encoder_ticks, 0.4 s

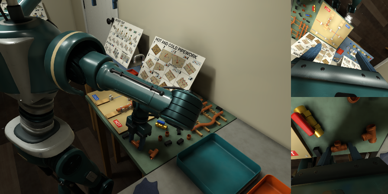R joints 10 84 -59 133 58 -65 69, 182 -315 17, -17 5 -98, -27 -96 0, 54. L joints 120 8 -76 70 -66 115 -108, 416 1 511, 0 0 -100, 0 100 0, 110. Torso joints 471. Base. Camera -301 -658 683, 70 43 -58, 53 -85 1
2160,3000,1374,3560,2712,1312,2830,54,3409,2134,1189,2849,1297,3360,821,110,471,0,0,2048

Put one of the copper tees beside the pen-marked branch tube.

2160,2998,1373,3558,2710,1312,2830,14,3409,2134,1189,2849,1297,3360,821,110,471,0,0,2048
